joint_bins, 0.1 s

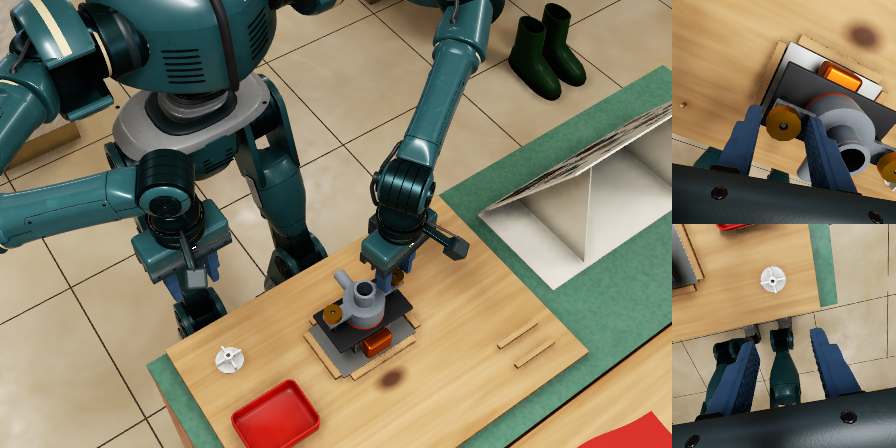R joints 93 52 -77 112 -82 103 -119, 414 -216 230, 0 0 -100, 0 -100 0, 44. L joints 107 14 -118 79 -68 71 69, 513 52 135, 0 0 -100, 20 -98 0, 37. Torso joints 456. Base. Camera 959 -367 1103, -48 34 -81, 57 82 0

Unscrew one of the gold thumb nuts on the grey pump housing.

128 128 128 128 128 128 128 102 125 129 133 128 124 132 88 85 128 128 128 128
